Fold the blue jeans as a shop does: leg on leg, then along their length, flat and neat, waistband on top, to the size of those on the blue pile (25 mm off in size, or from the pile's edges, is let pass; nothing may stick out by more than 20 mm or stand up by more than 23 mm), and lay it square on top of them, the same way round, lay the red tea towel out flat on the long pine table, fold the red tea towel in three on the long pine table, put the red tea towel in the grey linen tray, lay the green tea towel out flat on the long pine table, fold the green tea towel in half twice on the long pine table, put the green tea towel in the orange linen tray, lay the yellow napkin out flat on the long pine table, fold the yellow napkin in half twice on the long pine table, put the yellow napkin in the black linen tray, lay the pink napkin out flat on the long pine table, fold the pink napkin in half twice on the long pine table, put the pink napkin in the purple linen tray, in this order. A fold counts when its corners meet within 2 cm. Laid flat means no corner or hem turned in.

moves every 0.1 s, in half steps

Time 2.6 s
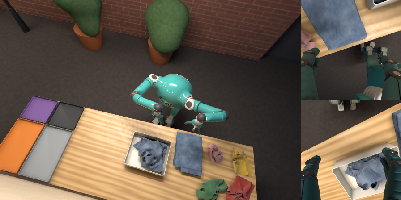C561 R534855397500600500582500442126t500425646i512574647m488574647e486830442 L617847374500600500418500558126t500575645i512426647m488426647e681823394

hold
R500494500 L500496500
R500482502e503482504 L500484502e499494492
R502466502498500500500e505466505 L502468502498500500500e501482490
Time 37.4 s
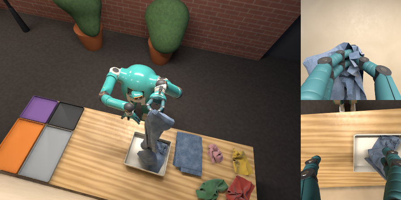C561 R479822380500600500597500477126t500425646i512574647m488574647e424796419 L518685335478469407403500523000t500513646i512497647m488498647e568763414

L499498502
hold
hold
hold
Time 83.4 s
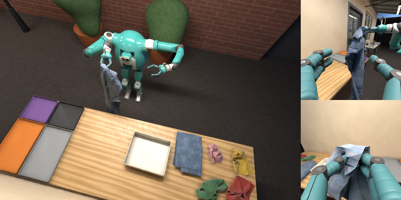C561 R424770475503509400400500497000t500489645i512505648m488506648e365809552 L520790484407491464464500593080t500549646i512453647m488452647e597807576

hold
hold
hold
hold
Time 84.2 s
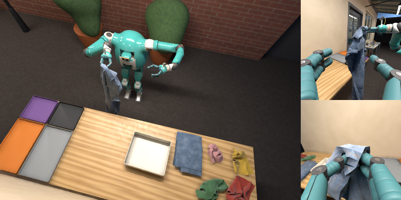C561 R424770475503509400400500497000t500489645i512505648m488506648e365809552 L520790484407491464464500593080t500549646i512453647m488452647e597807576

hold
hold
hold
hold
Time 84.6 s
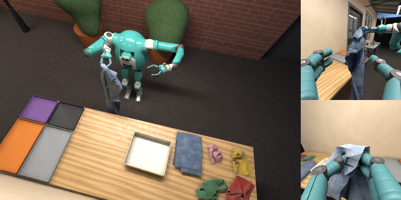C561 R424770475503509400400500497000t500489645i512505648m488506648e365809552 L520790484407491464464500593080t500549646i512453647m488452647e597807576

L498500500
L496502501501500498500
L492506502504500493500
L486508501508500490500
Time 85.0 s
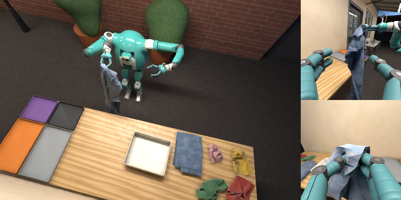C561 R424770475503509400400500497000t500489645i512505648m488506648e365809552 L519791484407495464464499593080t500549646i512453647m488452647e597806576

L480510501509500487500
L477514499510500483500
L473518499512500481500
L469520499513498478500
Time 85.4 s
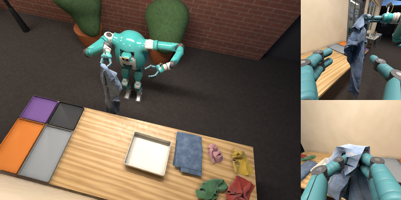C561 R424770475503509400400500497000t500489645i512505648m488506648e365809552 L513795484407510464464496593080t500549646i512453647m488452647e596802574

L467524498515496476500
L464526497515494476500
L459526494515492476500
L455526493514492474500
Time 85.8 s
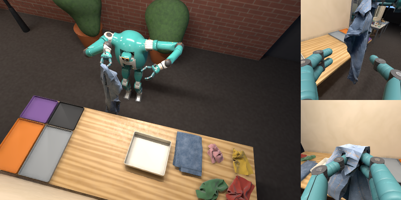C561 R424770475503509400400500497000t500489645i512505648m488506648e365809552 L505801483413531462458492591080t500549646i512453647m488452647e593796570

L452526491513490476500e480470470
L449526492509490479500e479476466
L446526491507488480500e476480463
L439518495504488484500e473480459
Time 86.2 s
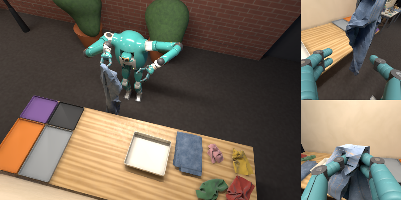C561 R424770475503508400400500497000t500489645i512505648m488506648e365810551 L494807481422547458450494586080t500549646i512453647m488452647e588790563

L433518496503490489500e472484455
L427514497502492493500e470488452
L422514503500492498500e467494450
L419516508499494502500e469502450
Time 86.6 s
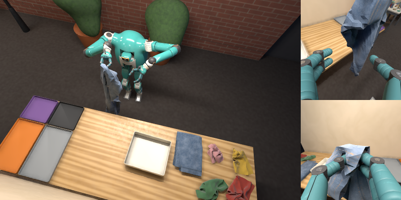C561 R424771475503509400400500497000t500489645i512505648m488506648e365809552 L478811480427550454445495583080t500549646i512453647m488452647e582787552

Re500500500 L425514513e470510452
L436516516496498501500e473514457
L450522513493496498500e476516463
L459528508491494496500e478522462
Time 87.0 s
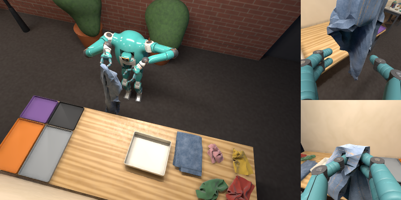C561 R424770475503509400400500497000t500489645i512505648m488506648e365810551 L464815483428549451443498582080t500549646i512453647m488452647e575790542

L468514504487494499500e483522471
L473518500488492501500e482528469
L473500500484492504500e484524475
L475502500485492508500e483528473
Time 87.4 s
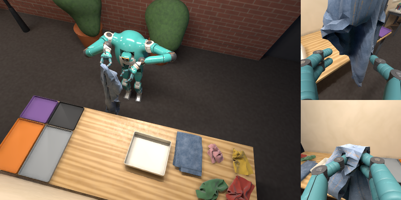C561 R424770475503509400400500497000t500489645i512505648m488506648e365809552 L458817483430543442438506579080t500549646i512453647m488452647e571795536

L476488502484492512500e486526479
L480486501487492514500e486528479
L483478504487492516500e489526482
L485480506488494517500
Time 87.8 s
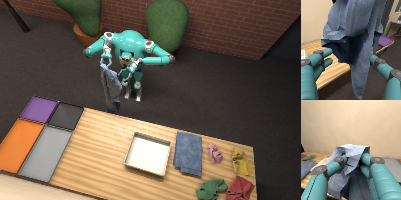C561 R424770475503509400400500497000t500489645i512505648m488506648e365810552 L454814483430529435433506574080t500549646i512453647m488452647e569801532

L485474506488496519500
L489474505490496517500
L491478506492496516500
L493480506493496514500
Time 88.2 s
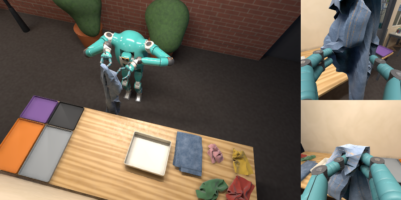C561 R424770475503509400400500497000t500489645i512505648m488506648e365809552 L451808484429516431430502572080t500549646i512453647m488452647e567805529

L495482505495498512500
L497486505494498510500
L499490504496500507500
L499496502499500504500
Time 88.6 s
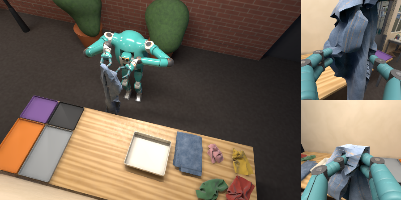C561 R424770475503509400400500497000t500489645i512505648m488506648e365810552 L451805485429509430430501571080t500549646i512453647m488452647e566808528

hold
hold
hold
hold
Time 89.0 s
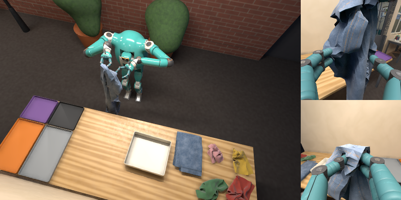C561 R424770475503509400400500497000t500489645i512505648m488506648e365809552 L451805485429509430430500571080t500549646i512453647m488452647e566808528

hold
L502498500
hold
L502498501
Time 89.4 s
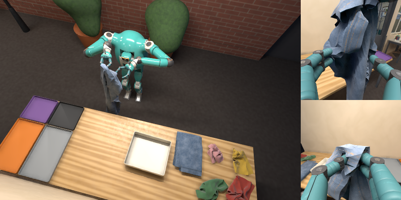C561 R424770475503509400400500497000t500489645i512505648m488506648e365809552 L451805484429509430430500571080t500549646i512453647m488452647e566808528

hold
hold
hold
hold
hold
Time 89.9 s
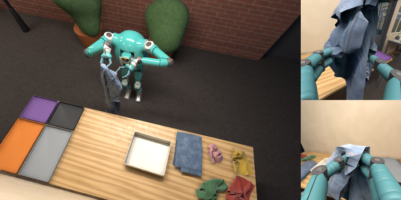C561 R424770475503509400400500497000t500489645i512505648m488506648e365810552 L451805484429509430430500571080t500549646i512453647m488452647e567808528

hold
hold
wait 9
L495500495t500491500i500507500m500507500
L487502489t500498500i500500499m500501500
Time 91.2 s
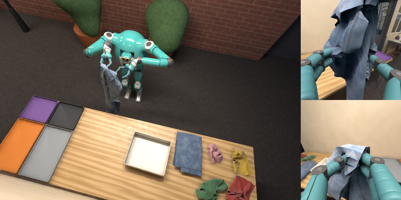C561 R424770475503509400400500497000t500489645i512505648m488506648e365809552 L451805484429509430430500571077t500548646i512454647m488453647e566808528

L476502479t500492500i500505500m500506500
L470500470t500498500m500503500
L468500469t500496500i500505500m500505500
L468502471t500496500i500505500m500505500
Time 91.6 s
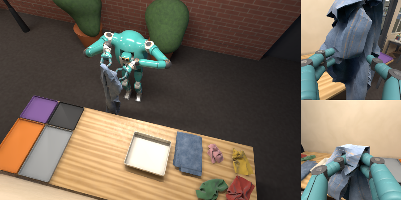C561 R424770475503509400400500497000t500489645i512505648m488506648e365809552 L445805478429509430430500571067t500542646i512458647m488458647e560810523

L470502470t500495500i500505500m500505500
L470502472
L476502479t500485497i500512498m500511498
L484502485t500495499i500504499m500504499
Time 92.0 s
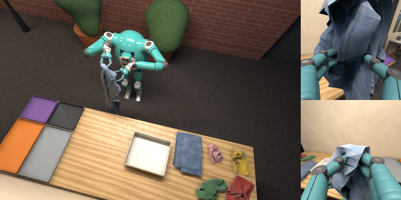C561 R424770475503509400400500497000t500489645i512505648m488506648e365809552 L438806472429509430430500571054t500535645i512465647m488465646e553812520

Lt500493499i500506499m500506499
L500498498t500497500i500504500m500504500
Lt500498500i500503500m500503500
hold
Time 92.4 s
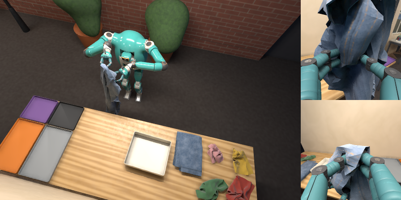C561 R424770475503509400400500497000t500489645i512505648m488506648e365809552 L437806471429509430430500571041t500529644i512470646m488470646e552812519

Lm500501501
Lt500500501
Lt500501501m500500501
hold
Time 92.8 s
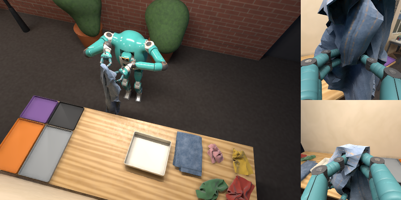C561 R424770475503509400400500497000t500489645i512505648m488506648e365809552 L437806471429509430430500571042t500529645i512471646m488471647e552812519

Li500501501
hold
Lm500501500
Lt500499500
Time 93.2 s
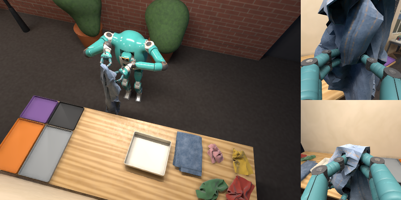C561 R424770475503509400400500497000t500489645i512505648m488506648e365809552 L437806471429509430430500571042t500530645i512471647m488471647e552812519

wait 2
Lt500493499i500505499m500505499
Lt500484495i500512497m500512497
Lt500475491i500520494m500520494
Lt500476490i500520494m500520494
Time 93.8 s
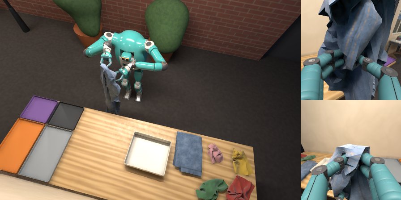C561 R424770475503509400400500497000t500489645i512505648m488506648e365809552 L437806471429509430430500571017t500515641i512481644m488481644e552812519

Lt500483493i500516495m500516495
Lt500490497i500512497m500511497
Lt500490497i500511497m500511497
Li500512496
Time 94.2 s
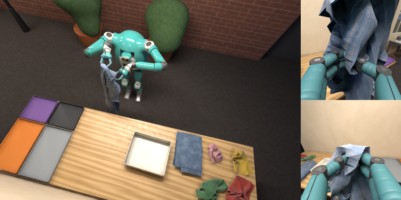C561 R424770475503509400400500497000t500489645i512505648m488506648e365809552 L437806471429509430430500571000t500505639i512490643m488490643e552812519

Lt500488495i500513496m500513496
Lt500487494i500513495m500514495
Li500514494
Lt500486493i500515494m500515494
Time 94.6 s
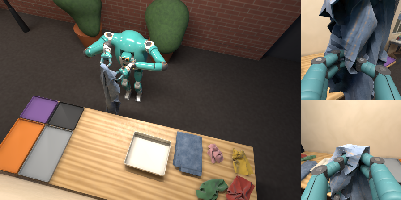C561 R424770475503509400400500497000t500489645i512505648m488506648e365809552 L437806471429509430430500571000t500505640i512490644m488490644e552812519

Lt500485493
Lt500485492
Li500516493m500516493
Lt500484491
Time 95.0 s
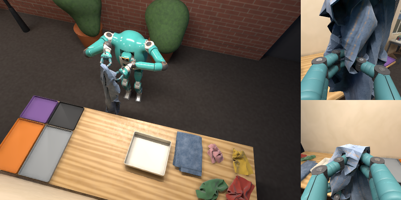C561 R424770475503509400400500497000t500489645i512505648m488506648e365809552 L437806471429509430430500571000t500505641i512490645m488490645e552812519

hold
hold
Lm500517492
hold
hold
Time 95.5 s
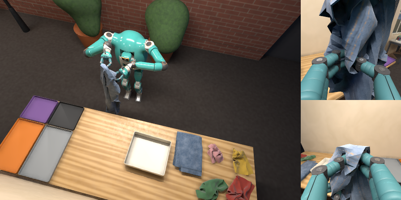C561 R424770475503509400400500497000t500489645i512505648m488506648e365809552 L437806471429509430430500571000t500505641i512490645m488490645e552812519

hold
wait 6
R496502501 L506496500e505490505
R490510500 L516490496500498500500
R482520500500498500500 L527480491500496500500
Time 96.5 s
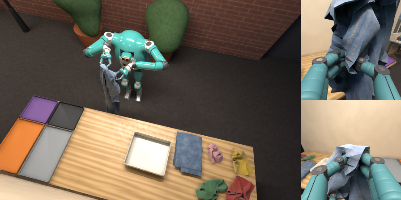C561 R423772475503508400400500497000t500489645i512505648m488506648e364810552 L440804470430509429429500570000t500505641i512490645m488490645e554810520

R473528499500496500500 L534474487500494500500
R469530499498494500500 L538470486i500516492
R469528499 L536472487500496500500
R469526499500496502500 L535474485500494500500i500516492
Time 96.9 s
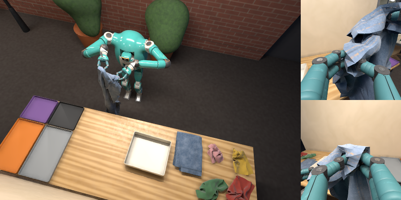C561 R416779475507508401400500493000t500489645i512505648m488506648e357817556 L448799467433509427426500568000t500505641i512491645m488491645e559807524

R469524499500496502500 L535474485500494500500
R469528499500496500500 L535474485500494500500
R471530501500496500500 L535474485500494500500
R471526501 L538476486500494500500e521480519
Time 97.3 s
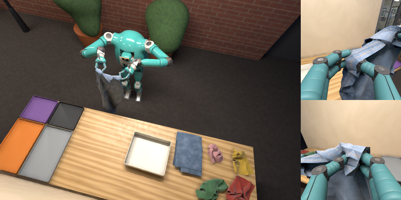C561 R411785475511509401401500489000t500489645i512506648m488506648e351822561 L454793464435509424424500565000t500506642i512493645m488491645e563804527

R469524499498498500500e479530522 L542474486498494500500t500483491e522480521
R469520499 L539480484498494500500i500514493
R468516498500502502500 L533488484500492500500t500479488
R473506499 L528490487t500476486m500513494
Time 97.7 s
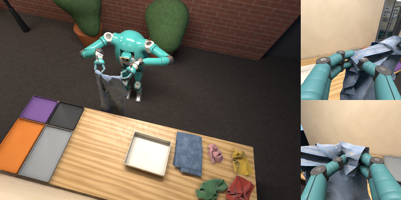C561 R408790474514508401401500486000t500487646i512504648m488504648e348827564 L458790462437509423423501563000t500512645i512500642m488498642e565801529

Lt500474486
Lt500473485
L521498493500496502500
Li500508496m500510495
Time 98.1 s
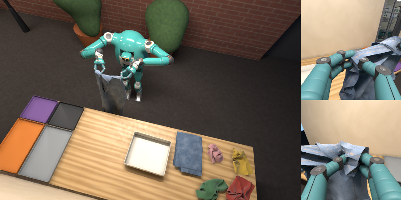C561 R408790474514508401401500485000t500487646i512504648m488504648e348827564 L459790462437509423423501563000t500513646i512501642m488499642e565801529

hold
L519496493
hold
hold
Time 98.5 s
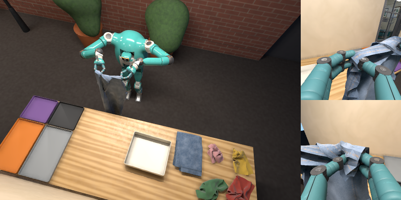C561 R408790474514508401401500485000t500487646i512504648m488504648e348827564 L459790462437509423423500563000t500513646i512501642m488499642e565801529

hold
hold
hold
hold
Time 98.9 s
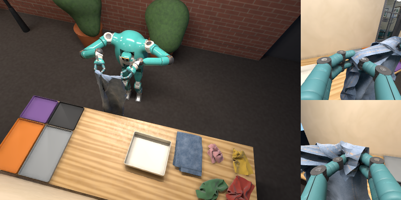C561 R408790474514508401401500486000t500487646i512504648m488504648e348827564 L459790462437509423423500563000t500513646i512501642m488499642e565801529

hold
hold
hold
hold
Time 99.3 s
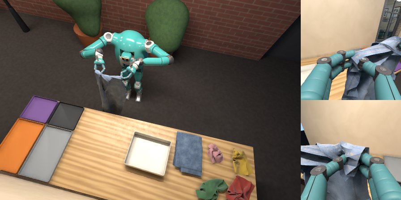C561 R408790474514508401401500486000t500487646i512504648m488504648e348827564 L459790462437509423423500563000t500513646i512501642m488499642e565801529

hold
hold
hold
hold
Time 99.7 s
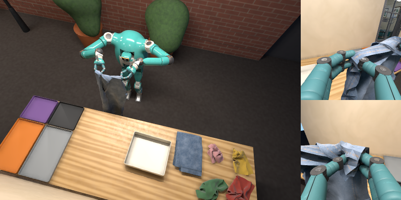C561 R408790474514508401401500486000t500487646i512504648m488504648e348827564 L459790462437509423423500563000t500513646i512501642m488499642e565801529

hold
hold
hold
hold
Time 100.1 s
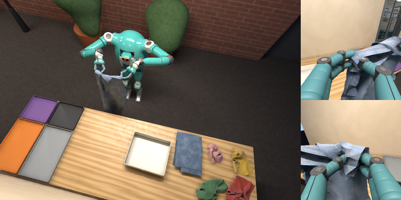C561 R408790474514508401401500486000t500487646i512504648m488504648e348827564 L459790462437509423423500563000t500513646i512501642m488499642e565801529

hold
hold
hold
hold
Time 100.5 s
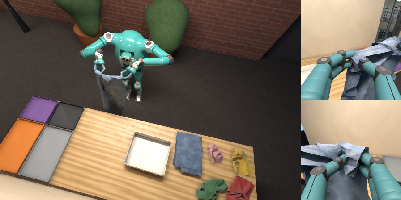C561 R408790474514508401401500486000t500487646i512504648m488504648e348827564 L459790462437509423423500563000t500513646i512501642m488499642e565801529

hold
hold
hold
hold
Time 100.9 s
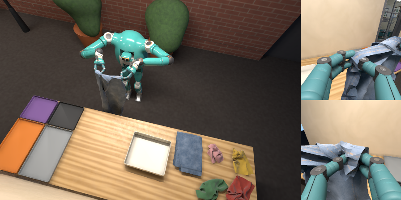C561 R408790474514508401401500486000t500487646i512504648m488504648e348827564 L459790462437509423423500563000t500513646i512501642m488499642e565801529

hold
hold
hold
hold
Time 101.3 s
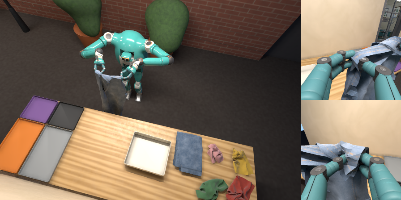C561 R408790474514508401401500486000t500487646i512504648m488504648e348827564 L459790462437509423423500563000t500513646i512501642m488499642e565801529

R485506499 L511490493
R491518498 L505480495499496502500
R497532497500508502500 L495470497497496505500t500472485
R505542495 L485462499495496505500
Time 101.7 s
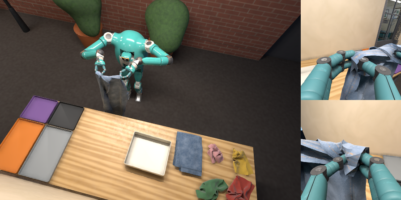C561 R409794474512508401401500488000t500487646i512504648m488504648e348830564 L457786462438507422422500562000t500512646i512500642m488499643e563800528

R509548494500506502500 L480454503495496505500
R509550494500506500500 L477452506i500509495m500511495
R507542496 L483460506497498505500
R505532497502504501500 L489468505
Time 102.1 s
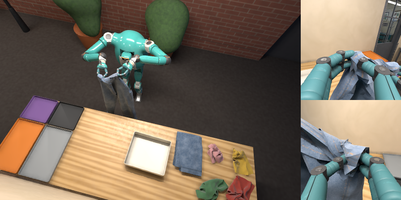C561 R412802473510507401401500490000t500487646i512504648m488504648e350836563 L451780463439505421421500561000t500511646i512500642m488498643e558798525

R501520498 L498476500497498503500
hold
hold
hold
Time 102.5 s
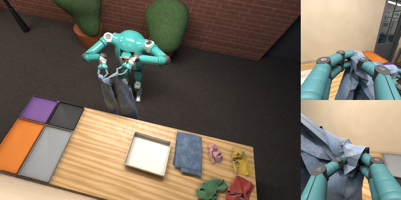C561 R412803473510507401400500490000t500487646i512504648m488504648e351837563 L451778463439505421421500561000t500511646i512500642m488498643e556797525

hold
hold
hold
R500498502500500500500
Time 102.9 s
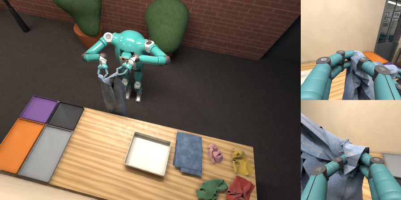C561 R412803473510507401401500490000t500487646i512504648m488504648e351837563 L451778463439505421421500561000t500511646i512500642m488498643e556797525

hold
hold
hold
hold
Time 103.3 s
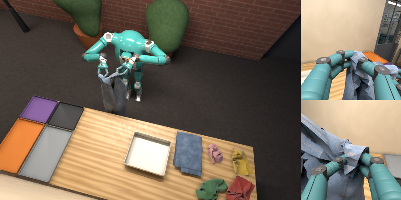C561 R413802473511506401401501489000t500487646i512504648m488504648e351837563 L451778463439505421421500561000t500511646i512500642m488498643e556797525

R496506499t500527485i500479488m500479488
Rt500514492i500493494m500493494
Rt500486500i500520500m500520500
Rt500471501i500535500m500534500
